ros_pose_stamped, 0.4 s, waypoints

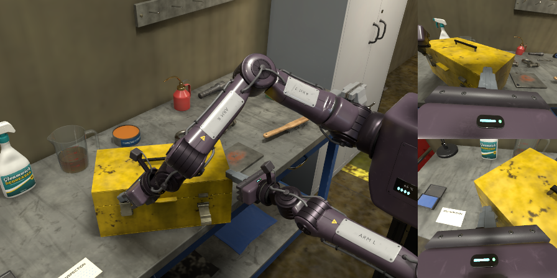R 577 -627 167, 25 -73 -64, -95 -32 0, 0. L 318 -458 190, -5 -99 -13, -100 5 0, 0. Camera 1019 107 904, -61 -57 -55, -68 73 0
right_pose: {position: {x: 0.5767, y: -0.6266, z: 0.1672}, orientation: {x: 0.735, y: -0.528, z: 0.345, w: 0.249}}
right_gripper: {position: 0.0000}
left_pose: {position: {x: 0.3175, y: -0.4575, z: 0.1904}, orientation: {x: 0.516, y: -0.544, z: 0.456, w: 0.479}}
left_gripper: {position: 0.0000}

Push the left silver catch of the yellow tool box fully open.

right_pose: {position: {x: 0.5855, y: -0.6112, z: 0.1561}, orientation: {x: 0.743, y: -0.524, z: 0.337, w: 0.246}}
right_gripper: {position: 0.0012}
left_pose: {position: {x: 0.3191, y: -0.4571, z: 0.1858}, orientation: {x: 0.522, y: -0.548, z: 0.452, w: 0.472}}
left_gripper: {position: 0.0002}
